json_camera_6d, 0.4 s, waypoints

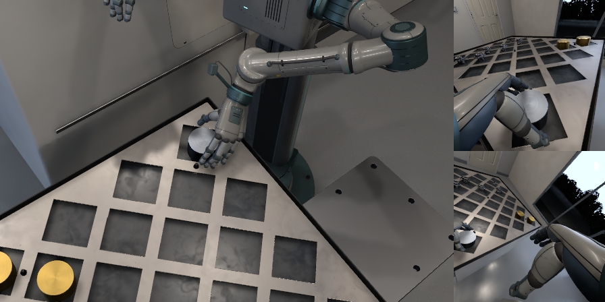R -191 -324 1258, -5 57 82, -44 72 -53, 93, tips 15 -10 122, 21 103 119, 4 105 123, -13 105 119, -28 101 98. L -59 -23 1424, -61 44 66, -8 -86 50, 93, tips 15 10 122, 21 -104 119, 4 -106 123, -12 -106 120, -28 -101 99. Camera 1195, 5 -57 -82
{"right": {"position": [-0.191, -0.324, 1.258], "rotation": [0.898, 0.385, -0.215, -0.438, 0.725, -0.532], "gripper": 0.093, "thumb": [0.015, -0.010, 0.122], "index": [0.021, 0.103, 0.119], "middle": [0.004, 0.105, 0.123], "ring": [-0.013, 0.105, 0.119], "little": [-0.028, 0.101, 0.098]}, "left": {"position": [-0.059, -0.023, 1.424], "rotation": [-0.792, -0.251, -0.556, -0.079, -0.862, 0.501], "gripper": 0.093, "thumb": [0.015, 0.010, 0.122], "index": [0.021, -0.104, 0.119], "middle": [0.004, -0.106, 0.123], "ring": [-0.012, -0.106, 0.120], "little": [-0.028, -0.101, 0.099]}}

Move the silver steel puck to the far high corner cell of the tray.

{"right": {"position": [-0.191, -0.324, 1.258], "rotation": [0.898, 0.385, -0.215, -0.438, 0.725, -0.532], "gripper": 0.093, "thumb": [0.015, -0.010, 0.122], "index": [0.021, 0.103, 0.119], "middle": [0.004, 0.105, 0.123], "ring": [-0.013, 0.105, 0.119], "little": [-0.028, 0.101, 0.098]}, "left": {"position": [-0.058, -0.027, 1.415], "rotation": [-0.792, -0.251, -0.556, -0.079, -0.862, 0.501], "gripper": 0.093, "thumb": [0.015, 0.011, 0.122], "index": [0.021, -0.104, 0.119], "middle": [0.004, -0.106, 0.123], "ring": [-0.012, -0.106, 0.120], "little": [-0.029, -0.101, 0.099]}}
